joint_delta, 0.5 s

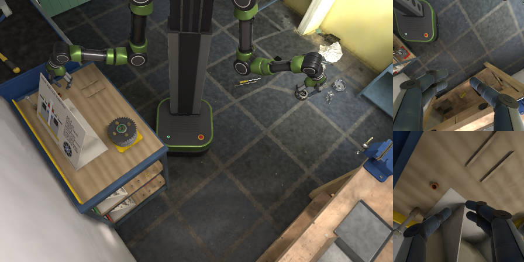R joints 77 3 106 -4 -68 -161, 200 -677 997, 14 -1 -99, 4 100 0, 26, tips 0 -22 146, 12 21 146, -12 21 147. L joints 53 8 124 -22 -97 -155, 308 583 1129, 0 0 -100, 4 100 0, 40, tips 0 29 145, 12 -28 147, -12 -28 146. Torso joints 774. Base. Camera 1049 -57 2176, -44 7 -89, 2 100 7

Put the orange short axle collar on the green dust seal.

R558603250555654450501t500500500i500500500m500500500 L500500499500501500501t500500500i500500500m500500500 B500500500
